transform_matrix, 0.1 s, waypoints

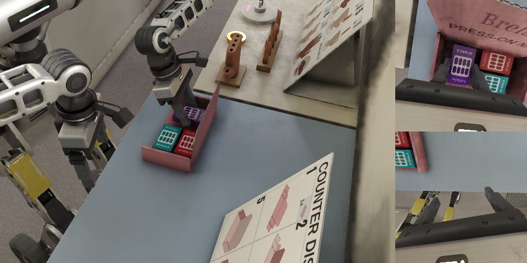R 374 -120 125, 5 4 -100, 52 -85 -1, 100. L 389 162 34, 39 12 -91, 30 -95 0, 45. Base. Camera 818 -431 753, -38 57 -73, 81 58 3
right matrix: 0.851 0.523 0.055 0.374 0.522 -0.852 0.040 -0.120 0.067 -0.005 -0.998 0.125; gripper: 0.100
left matrix: 0.871 0.304 0.386 0.389 0.278 -0.953 0.123 0.162 0.405 0.000 -0.914 0.034; gripper: 0.045
base: 0.000 0.000 0.000

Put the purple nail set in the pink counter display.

right matrix: 0.851 0.523 0.055 0.374 0.522 -0.852 0.040 -0.119 0.067 -0.005 -0.998 0.125
left matrix: 0.871 0.305 0.386 0.390 0.278 -0.952 0.124 0.162 0.406 0.000 -0.914 0.029; gripper: 0.041
